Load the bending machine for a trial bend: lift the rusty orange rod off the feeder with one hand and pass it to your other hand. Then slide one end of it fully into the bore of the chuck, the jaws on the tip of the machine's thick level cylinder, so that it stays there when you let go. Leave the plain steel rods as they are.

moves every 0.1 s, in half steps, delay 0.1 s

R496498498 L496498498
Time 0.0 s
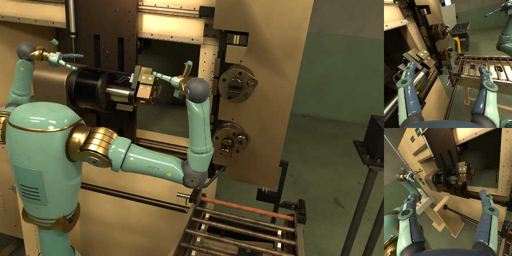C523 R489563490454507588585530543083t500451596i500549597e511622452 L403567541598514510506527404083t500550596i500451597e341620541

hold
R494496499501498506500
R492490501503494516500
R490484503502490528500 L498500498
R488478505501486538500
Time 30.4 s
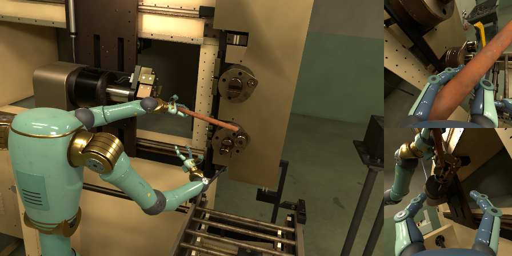C523 R502648549450438561559527576060t500464596i500536596e480666476 L508611561593515533522549416000t500519596i500515588e407618530

L493496507
L491496511496500498500
L491494511
L487494511496502498500
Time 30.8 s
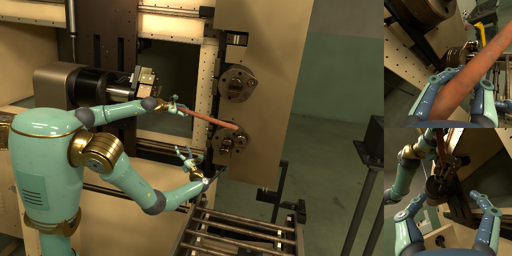C523 R502648549450438561559527576060t500464596i500536596e480666476 L508612563593515533522549416000t500519596i500515588e407617530

L485496509
L486496505
hold
L493494493
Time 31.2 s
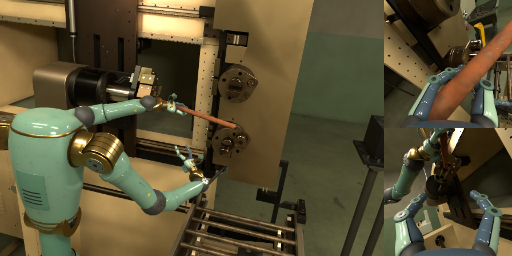C523 R502648549450438561559527576060t500464596i500536596e480667476 L506612566594514532522548415000t500519596i500515588e407616530

hold
hold
hold
hold
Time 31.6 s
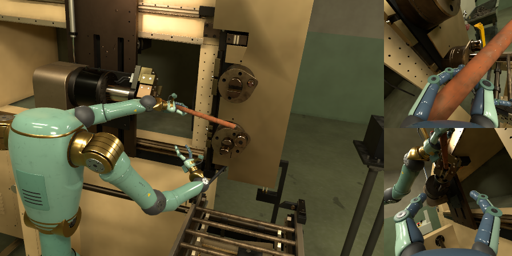C523 R502648549450438561559527576060t500464596i500536596e480667476 L506611566594515532522548415000t500519596i500515588e407616530

hold
hold
L490494501496494498500
L489494509496488498500
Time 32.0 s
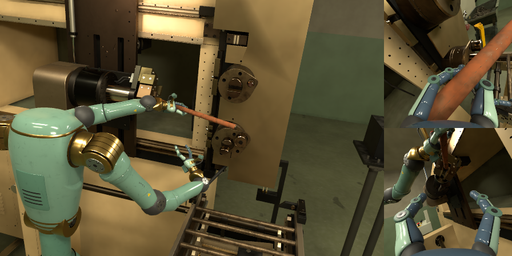C523 R502648549450438561559527576060t500464596i500536596e480666476 L506611566594515532522548415000t500519596i500515588e407616530

L487496513498488498500
L485496515498488498500
L485496515496488498500
L485496513496488500500
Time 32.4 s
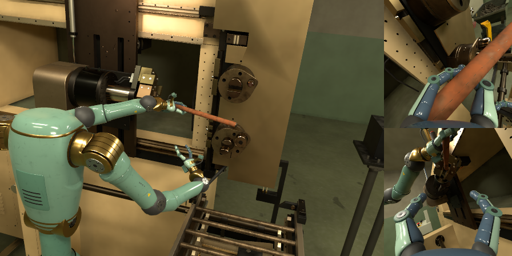C523 R502648549450438561559527576060t500464596i500536596e480666476 L505611570591514540529548417000t500519596i500515588e407616530

L483496513496488500500
L483496513498488498500
L481496514498488498500
L480494516496488498500
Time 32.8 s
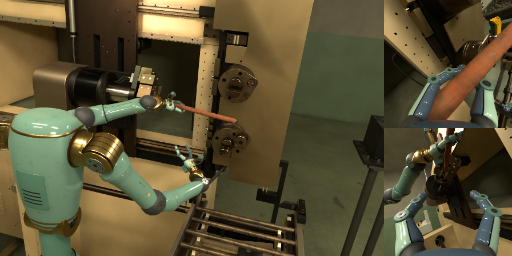C523 R502648549450438561559527576060t500464596i500536596e480667476 L503612575587514548536548420000t500519596i500515588e407617530

L480494516496488498500
L480494516498486498500
L478496516498486500500e502488500
L478496516498488500500e500488500
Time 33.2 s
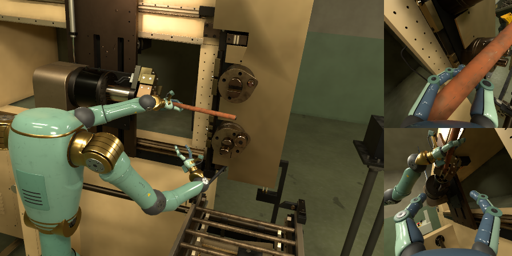C523 R502648549450438561559527576060t500464596i500536596e480667476 L500611579582514556544548424000t500519596i500515588e407617530

L478494518498488498500e500488498
L478496516496486498500e504492496
L477494512496490498500e496494502
L477496506498494498500e489494507
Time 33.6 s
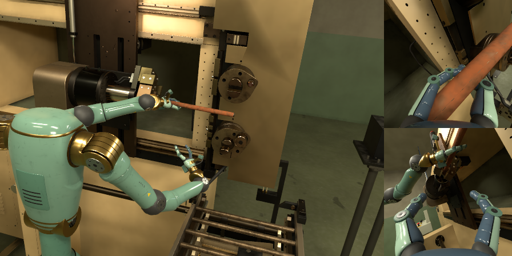C523 R502648549450438561559527576060t500464596i500536596e480666476 L497612584576514563551548428000t500519596i500515588e406616531

L482496500
hold
hold
hold
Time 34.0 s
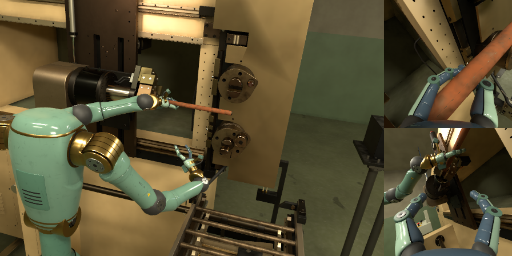C523 R502648549450438561559527576060t500464596i500536596e480667476 L494612586574514565552548430000t500519596i500515588e404615533

hold
L494494495
L496494498
hold
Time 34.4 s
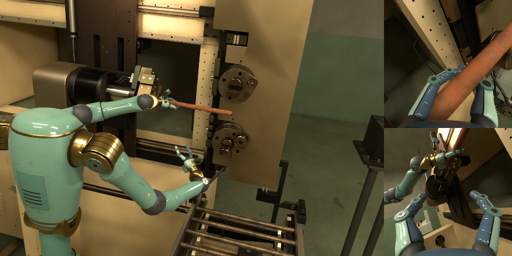C523 R502648549450438561559527576060t500464596i500536596e480666476 L494612586574514565552548430000t500519596i500515588e404615532

hold
hold
L486496495496498498500
L482496496496496498500
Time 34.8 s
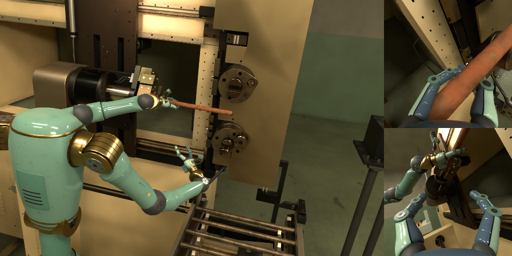C523 R502648549450438561559527576060t500464596i500536596e480667476 L495612586574514565552548430000t500519596i500515588e405615532

L478496498498496496500
L476496500e483500511
L474494500500498502500e483490513
L472492502503494508500e485490509
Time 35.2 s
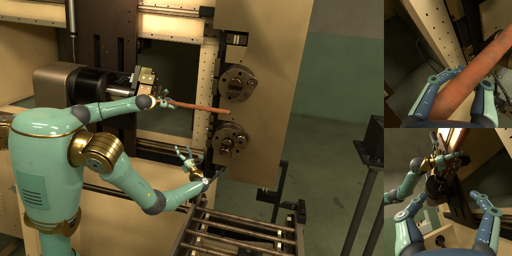C523 R502648549450438561559527576060t500464596i500536596e480666476 L492612586573513567554548431000t500519596i500515588e401616534

L474492500507490515500e493482505
L476492500508488521500e500470502
Re503494508 L476488500510486525500i500517477e504460496
L478490500516484527500i500516477e511460493
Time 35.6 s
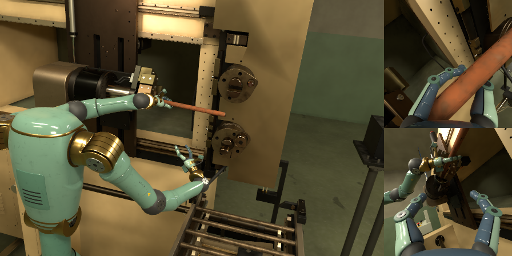C523 R502648549450438561559527576060t500464596i500536596e480666476 L487612587567517572552558438000t500519596i500515588e398612537

L478492500515482529500i500520475e513458487
Re503500506 L478490502513482529500e517462485
L478486502511482529500i500520476e518466481
L478486500512484527500e518468481
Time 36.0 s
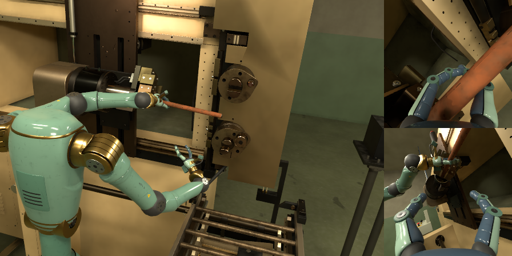C523 R502648549450438561559527576060t500464596i500536596e480667476 L484611589553520582545575452000t500519596i500515588e399604535

L476490498512484527500i500520475
L476488500513482529500
L478488500513482529500
L478490500511484529500
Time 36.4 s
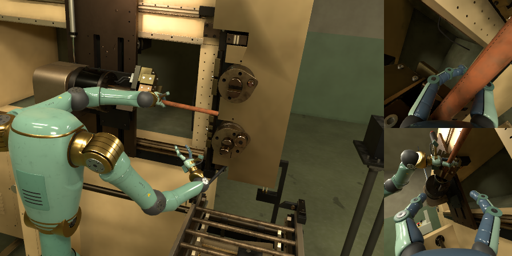C523 R502648549450438561559527576060t500464596i500536596e480667476 L479609590536520591531590468000t500519596i500515588e403599531

L476490498512484527500
L476490500512484525500
L478490500510486523500
L478492498508488521500
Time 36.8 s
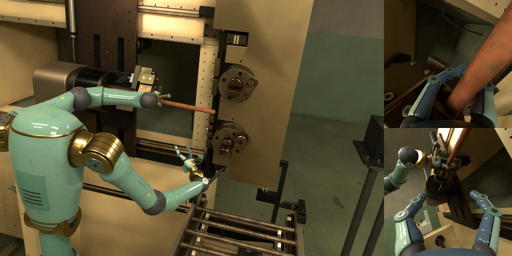C523 R502648549450438561559527576060t500464596i500536596e480667476 L476609591523516596517596479000t500519596i500515588e405598530

L480492498506488519500
L480492498507490517500
hold
R494496497
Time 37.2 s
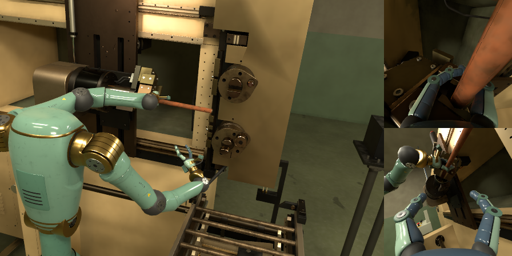C523 R502648549450438561559527576060t500464596i500536596e480667476 L473608591513512598505599487000t500519596i500515588e407598528

hold
hold
hold
hold
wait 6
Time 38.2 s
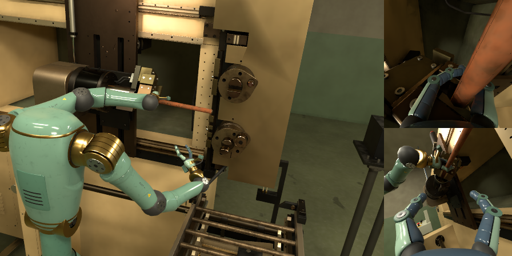C523 R502648549450438561559527576060t500464596i500536596e480667476 L473608591512511599504599488000t500520596i500515588e407598528

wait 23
Lt500474487i500515483
Lt500491499i500495503
Lt500515502i500466512
Lt500523500i500447510
Lt500526499i500447506
Lt500518497
Lt500511497
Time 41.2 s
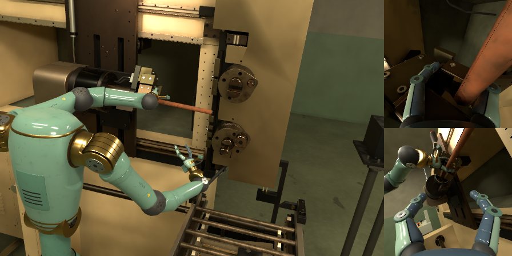C523 R502648549450438561559526576060t500464596i500536596e480667476 L472607591511511599504599488055t500541597i500475600e407598528

Lt500502499
Lt500495501
Lt500493502
hold
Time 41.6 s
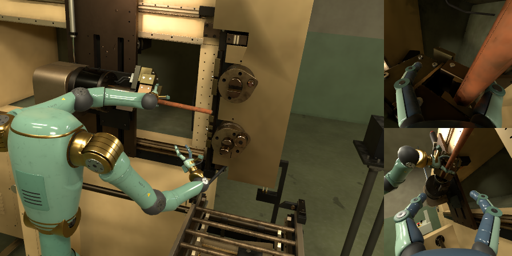C523 R502648549450438561559527576060t500464596i500536596e480666477 L472607591512512599504599487077t500546596i500458597e407598528

L494498497
L496500482
L494502453
L492502431
L493500421
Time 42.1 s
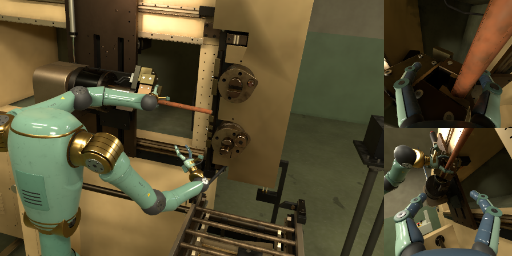C523 R502648549450438561559527576060t500464596i500536596e480666476 L472608587512512598504599487075t500543596i500458597e406596529

L494498411
L497498397
L498496413
L496496455
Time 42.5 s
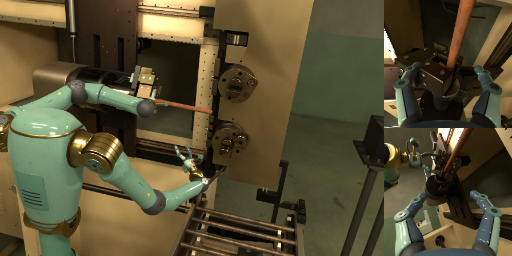C523 R502648549450438561559527576060t500464596i500536596e480666477 L472608566512512598504599487075t500543596i500458597e405590527

hold
hold
hold
hold
